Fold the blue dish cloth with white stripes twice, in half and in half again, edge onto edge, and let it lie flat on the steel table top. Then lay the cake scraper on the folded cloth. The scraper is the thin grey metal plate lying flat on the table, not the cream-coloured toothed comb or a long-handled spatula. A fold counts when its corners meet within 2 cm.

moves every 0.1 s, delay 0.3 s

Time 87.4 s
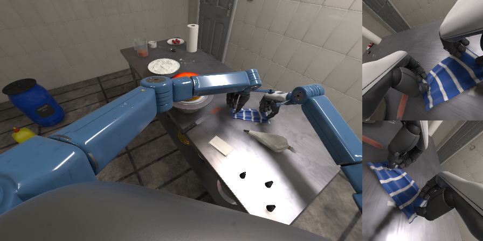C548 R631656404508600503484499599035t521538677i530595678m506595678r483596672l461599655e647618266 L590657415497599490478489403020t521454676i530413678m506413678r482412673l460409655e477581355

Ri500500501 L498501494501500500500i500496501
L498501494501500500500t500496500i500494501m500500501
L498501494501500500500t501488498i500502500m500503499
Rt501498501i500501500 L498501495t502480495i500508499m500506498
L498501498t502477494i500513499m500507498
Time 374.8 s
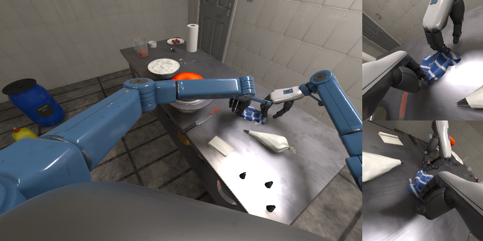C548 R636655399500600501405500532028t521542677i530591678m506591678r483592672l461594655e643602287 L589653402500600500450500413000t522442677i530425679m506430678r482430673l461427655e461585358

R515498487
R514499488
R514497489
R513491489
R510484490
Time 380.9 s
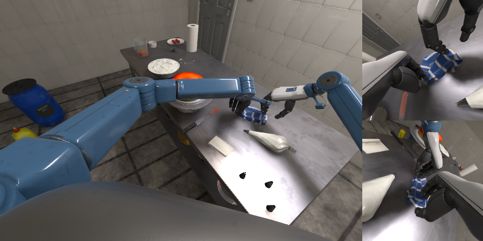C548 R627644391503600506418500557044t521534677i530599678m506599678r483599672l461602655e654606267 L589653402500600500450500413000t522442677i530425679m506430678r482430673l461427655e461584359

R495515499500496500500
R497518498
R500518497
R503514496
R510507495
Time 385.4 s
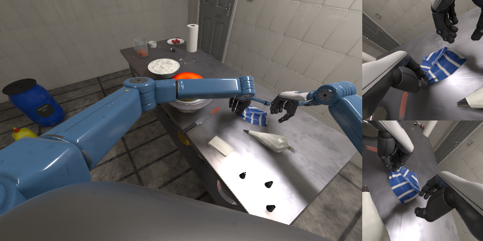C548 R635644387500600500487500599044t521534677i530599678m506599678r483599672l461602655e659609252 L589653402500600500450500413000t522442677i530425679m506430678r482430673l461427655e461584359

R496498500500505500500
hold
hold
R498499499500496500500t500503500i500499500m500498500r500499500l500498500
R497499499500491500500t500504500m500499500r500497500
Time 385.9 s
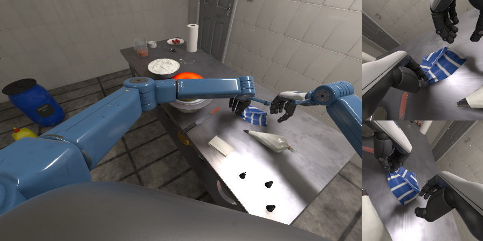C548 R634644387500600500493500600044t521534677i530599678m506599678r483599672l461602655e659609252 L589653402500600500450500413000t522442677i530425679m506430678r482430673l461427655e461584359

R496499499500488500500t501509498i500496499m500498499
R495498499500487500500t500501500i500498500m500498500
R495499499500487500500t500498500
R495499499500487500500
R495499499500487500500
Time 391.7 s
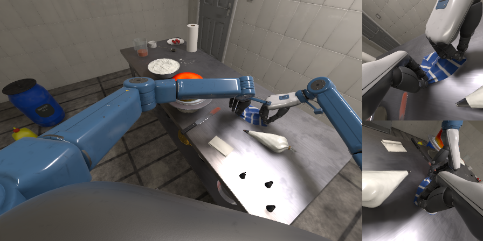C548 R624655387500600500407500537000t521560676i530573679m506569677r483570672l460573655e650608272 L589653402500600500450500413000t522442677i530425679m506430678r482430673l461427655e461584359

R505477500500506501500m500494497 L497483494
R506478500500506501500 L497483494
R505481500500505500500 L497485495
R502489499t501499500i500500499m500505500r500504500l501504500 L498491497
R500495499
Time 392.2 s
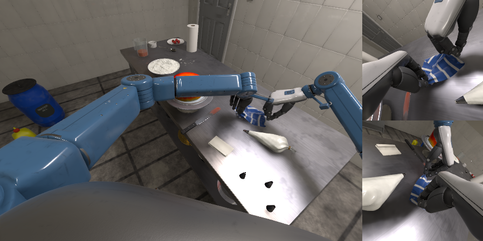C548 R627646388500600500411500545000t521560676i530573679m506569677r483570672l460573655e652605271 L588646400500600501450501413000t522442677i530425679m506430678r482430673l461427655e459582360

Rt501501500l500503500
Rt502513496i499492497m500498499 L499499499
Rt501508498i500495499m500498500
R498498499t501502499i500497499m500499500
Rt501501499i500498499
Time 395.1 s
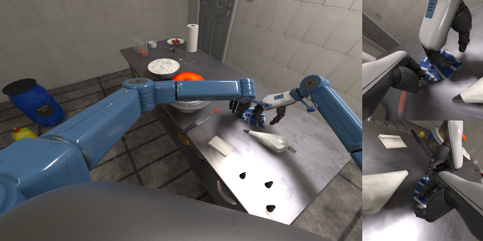C548 R623655387512599497409512541045t521533676i530599678m506599678r482600673l461603655e650607272 L589654399500600500450500413000t522442677i530425679m506430678r482430673l461427655e460585359

hold
R499499499
hold
R499499499
R499499499
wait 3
R502499497
R507499495
R512499493
R514499493
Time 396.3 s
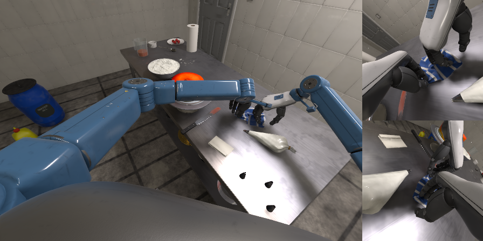C548 R623656387512599497409512541045t521533676i530599678m506599678r482600673l461603655e650607272 L588654399500600500450500413000t522442677i530425679m506430678r482430673l461427655e460585359

R514499493
R513499493
R513499493
R514499492i500498499
R514498492
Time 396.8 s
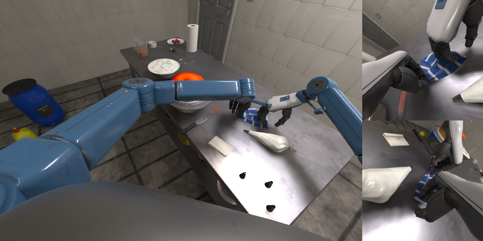C548 R630656384512599497409512541045t521533676i530600678m506599678r482600673l461603655e652606269 L588654399500600500450500413000t522442677i530425679m506430678r482430673l461427655e460585359

R514498492
R513498493
R513499493
R513499493
R514499493
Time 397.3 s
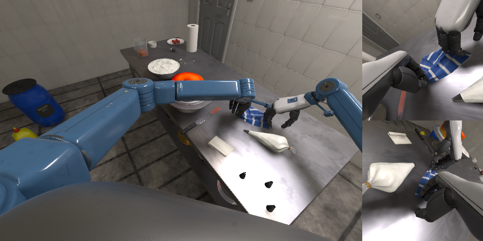C548 R637656380512599497409512541045t521533676i530599678m506600678r482600673l461603655e655605266 L588654399500600500450500413000t522442677i530425679m506430678r482430673l461427655e459585359

R514498493
R513498493
R509498494i500499500
hold
R500498499
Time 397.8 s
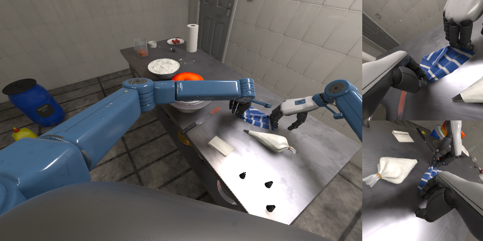C548 R645656377512599497409512541045t521533676i530600678m506600678r482600673l461603655e657604263 L588654399500600500450500413000t522442677i530425679m506430678r482430673l461427655e459585359

hold
hold
R499488499t500503500i500497500m500496500r500497500l500496500
R500479499500501500500t500505500i500496500m500495500r500495500l500495500
R499477500500504500500i500496500m500495500r500495500l500495500
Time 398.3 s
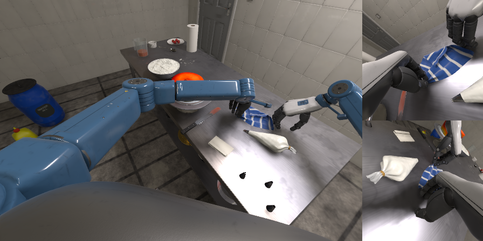C548 R647656376512599497409512541045t521533676i530599678m506600678r482600673l461603655e658603262 L588654399500600500450500413000t522442677i530425679m506430678r482430673l461427655e459585359

R496483501500508501500t500504500i500496500m500495500r500495500l500496500
R494489503501510501500t500504500i500496500
R494493503501511501500t500501500i500499500m500499500
R494495503501511501500t501509498i500496499m500497499
R494496503501511501500t500501500i500499500m500499500
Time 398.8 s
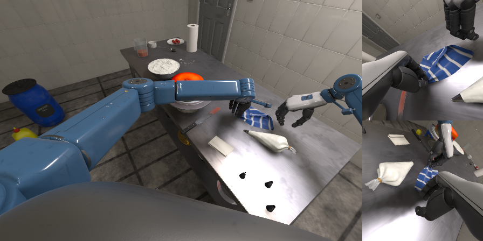C548 R647648377511599496413511548033t521539677i530593678m506592678r482593673l461596655e659601261 L588653399500600500450500413000t522442677i530425679m506430678r482430673l461427655e459585359

R494497503502511501500t500505499i500498500m500498500
R494498503502512500500t500497501i500501501m500501501
R494497502502512500500t500498501m500501500
R494496503502511501500
R494497503502511501500
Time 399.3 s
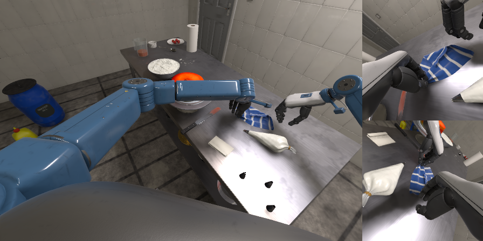C548 R644646379508600496424509565024t522545676i530590678m506590678r482592672l460595655e660602258 L588654399500600500450500413000t522442677i530425679m506430678r482430673l461427655e459585359

R493498503501511501500
R494498503501511501500
R494497503502511501500
R494497503502512501500
R493497502502512501500
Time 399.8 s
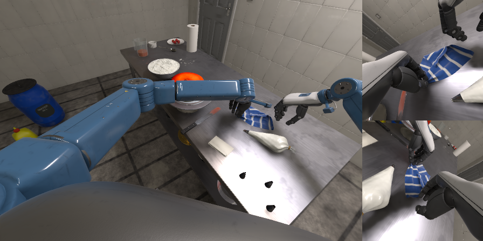C548 R641646381506600496440507580028t521542677i530591678m506591678r482592672l460595655e660604255 L588654399500600500450500413000t522442677i530425679m506430678r482430673l461427655e459585359

R493497503501511500500
R494498503501511500500
R494498503501511501500
R494498503502511501500
R494497503502511500500
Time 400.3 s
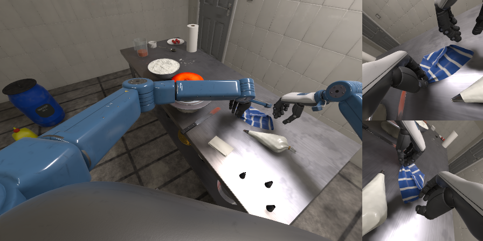C548 R638645383504600497458504591028t521542677i530591678m506591678r482592672l461595655e660606252 L588654399500600500450500413000t522442677i530425679m506430678r482430673l461427655e459585359

R493497503501512500500
R493496503501512501500e498502503
R493497503502511501500
R495497502502509500500
R495498501501508500500
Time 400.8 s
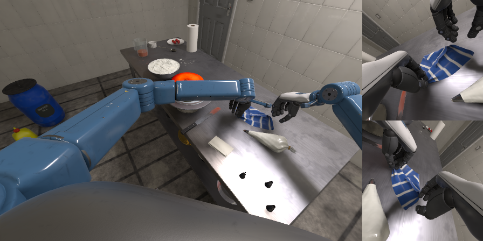C548 R635645385501600498479502598028t521542677i530591678m506591678r482592672l460595655e660607251 L588654399500600500450500413000t522442677i530425679m506430678r482430673l461427655e459585359

hold
R498499500
hold
hold
R495504496500502500500 L499499499500501500500
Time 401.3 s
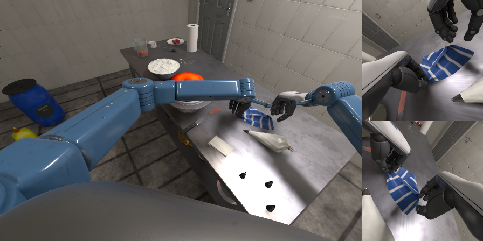C548 R634644386500600500492500600028t521542677i530591678m506591678r482592672l461595655e659608251 L588653399500600500450500413000t522442677i530425679m506430678r482430673l461427655e460585359

R492509492500504500500 L498498499500503500500
R489513490500504500500 L497498499500505500500
R490512490500504499500 L498498499500505500500
R491515492500503499500 L498498498500505499500
R493515495500502500500 L498498499500504499500
R494514498 L497498499500504500500
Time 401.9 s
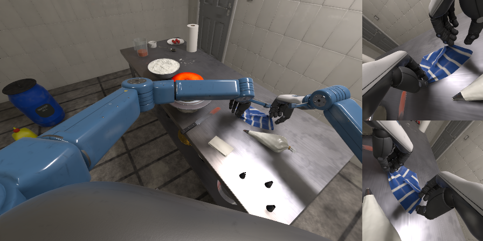C548 R631647384500600500496500600028t521542677i530591678m506591678r482592672l460595655e659610249 L588653399500600500446500416000t522442677i530425679m506430678r482430673l461427655e458585359

R496511499 L498499499500504500500
R497506499 L498499499499503500500
hold
hold
R500498499 L499498499
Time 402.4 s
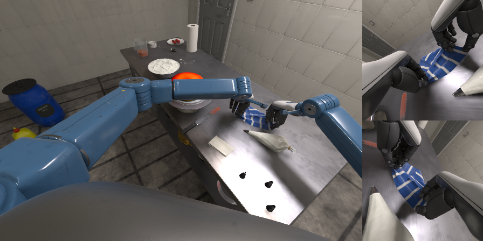C548 R628655382500600499500501600028t521542677i530591678m506591678r482592672l461595655e658614246 L588653399500600501440500420000t522442677i530425679m506430678r482430673l461427655e456585359

hold
R499500500
R499502500
R499503499
R499502499
R499503498
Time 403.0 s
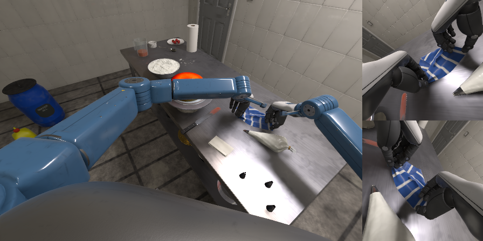C548 R628656382500600500500500600028t521542677i530591678m506591678r482592672l461595655e657614246 L588653399500600499439499421000t522442677i530425679m506430678r482430673l461427655e456585359

hold
hold
R499503499t500499500
hold
hold
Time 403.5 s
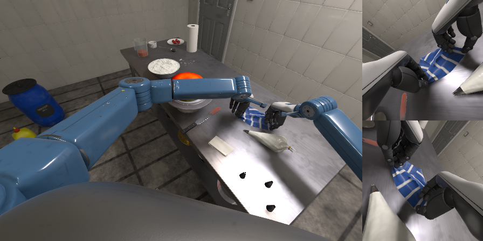C548 R628657383500600500500500600027t521542677i530591678m506591678r482592672l461595655e657615246 L588653399500600499439499421000t522442677i530425679m506430678r482430673l461427655e457585360

Rt500502500i500498500m500499500r500499500l500498500
Rt500505500i500495500m500495500r500495500l500494500
Ri500495500
Rt500505500i500495500m500495500r500495500l501494500
R499502499t500505500i500495500m500495500r500495500l501494500
Rt500505500i500495500m500495500r500495500l500494500
Rt500506500i500495500m500495500r500495500l500495500
Rt500506500i500495500m500495500r500495500l500494500
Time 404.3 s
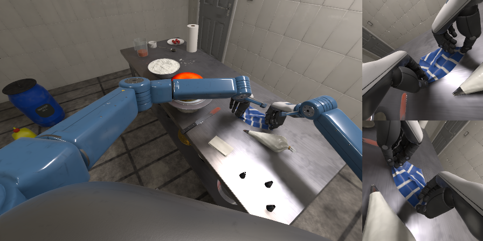C548 R628657383500600500500500600019t521546677i530585678m506586678r482587673l461589655e657615247 L588653399500600499439499421000t522442677i530425679m506430678r482430673l461427655e457585360

Rt500507499i500495500m500495500r500495500l500494500
R499503499t500507499i500494500m500495500r500495500l500494500
Rt500506500i500494500m500495500r500495500l500494500
Rt500505500i500494499m500495500r500495500
Rt500502499i500496499m500498500r500495500
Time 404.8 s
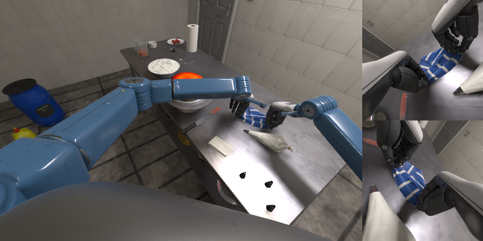C548 R628657383500600499500501600003t521553677i530577678m506577678r482578673l461579655e657614247 L588653399500600499439499421000t522442677i530425679m506430678r482430673l461427655e457585360

Rt501512496i499491497m500497498
Rt502522492i498486495m501495497
R499502498t503529489i498483493m501493497
hold
hold
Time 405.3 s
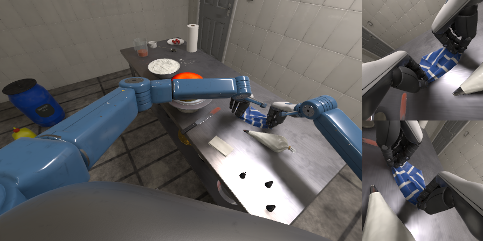C548 R628657383500600500500500600000t521555677i530573679m506572677r482570673l461573655e657615247 L588653399500600499439499421000t522442677i530425679m506430678r482430673l461427655e457585360

hold
R499500499 L499495499
R499497499 L499491499
R499494500 L499489499501500499500
R499489500 L498489499
R499484502 L498489499
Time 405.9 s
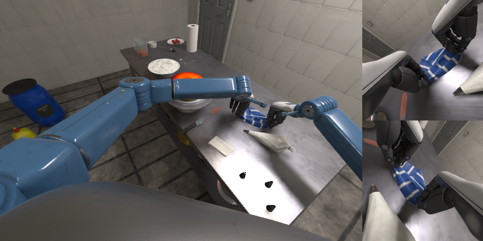C548 R628657383500600500500500600000t521557677i530574679m506572678r482570673l461573655e657614246 L588652399500600500439499421000t522442677i530425679m506430678r482430673l461427655e457585360

R500481504 L498489499
R500479506 L499490499
R501480505 L499490499e504493501
R500481505 L499490499
R500483504 L498490499
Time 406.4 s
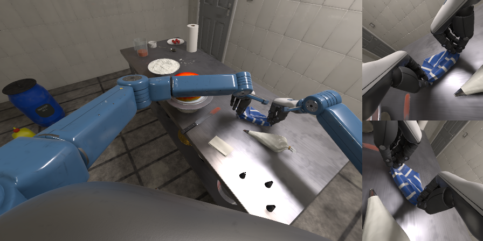C548 R629651384500600500500500600000t521557677i530574679m506572678r482570673l461573655e658613248 L588647398500600500439501421000t522442677i530425679m506430678r482430673l461427655e455583360

R499489502 L498494499
hold
hold
hold
hold
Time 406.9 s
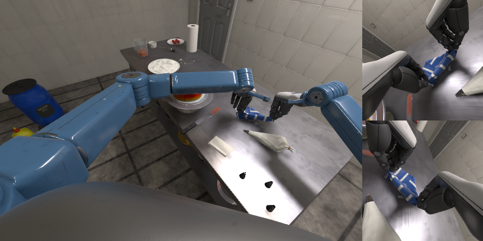C548 R629643386500600499500501600000t521557677i530574679m506572678r482570673l461573655e658610252 L587644398500600500439501421000t522442677i530425679m506430678r482430673l461427655e455580361

hold
R498498499
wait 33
R499488502 L499488501
R500476505 L499476503
R500466507 L498466505
R499464507 L497464504
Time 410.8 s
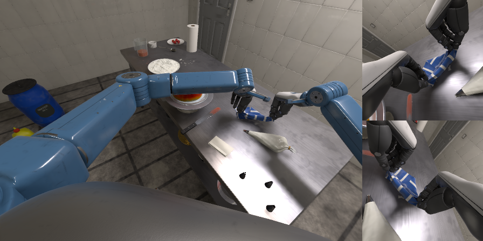C548 R629643386500600499500501600000t521557677i530574679m506572678r482570673l461573655e658610252 L587644398500600500439500421000t522442677i530425679m506430678r482430673l461427655e455580361

R499463506 L497462503e503481503
R499462504501501500500 L497463501500501501500e504479503
R499462500 L497464499e504479503
R498464497 L496465496
R498465494 L495465493
